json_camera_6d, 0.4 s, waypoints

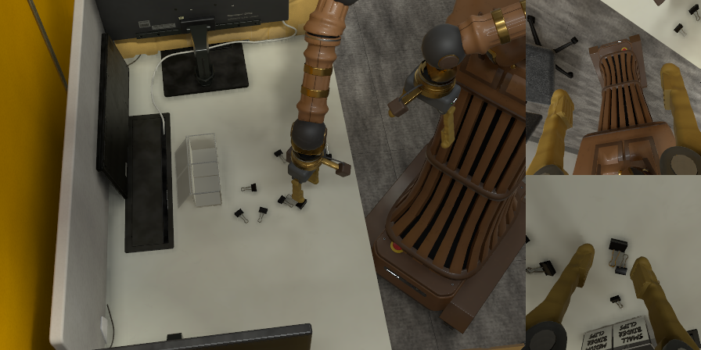R 97 26 1519, 2 54 84, -58 69 -43, 44. L 297 -95 1248, 2 53 85, -77 -53 35, 100. Camera 1373, -2 -53 -85
{"right": {"position": [0.097, 0.026, 1.519], "rotation": [0.815, 0.480, -0.325, -0.579, 0.695, -0.426], "gripper": 0.044}, "left": {"position": [0.297, -0.095, 1.248], "rotation": [-0.634, 0.662, -0.401, -0.773, -0.527, 0.353], "gripper": 0.100}}

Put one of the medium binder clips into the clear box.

{"right": {"position": [0.095, 0.064, 1.563], "rotation": [0.818, 0.477, -0.321, -0.575, 0.700, -0.424], "gripper": 0.044}, "left": {"position": [0.297, -0.095, 1.248], "rotation": [-0.634, 0.661, -0.402, -0.773, -0.527, 0.353], "gripper": 0.100}}
